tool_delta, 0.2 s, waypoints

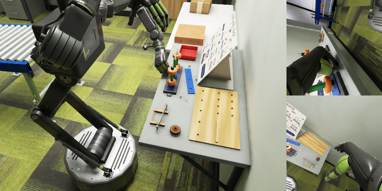R 4 318 709, 0 100 0, 96 0 -27, 96, tips 15 -12 123, 21 106 124, 4 106 125, -13 107 122, -28 104 102. L 110 785 1070, 53 82 -22, 39 0 92, 3, tips 15 -34 125, 16 -59 126, 7 -44 67, -10 -41 59, -21 -41 54. Base. Camera 1599, -2 67 75, 100 3 0

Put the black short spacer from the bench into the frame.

R500500500 L494499490499500499497t500492498i501507497m500500498r500500500l500500500 B500500500
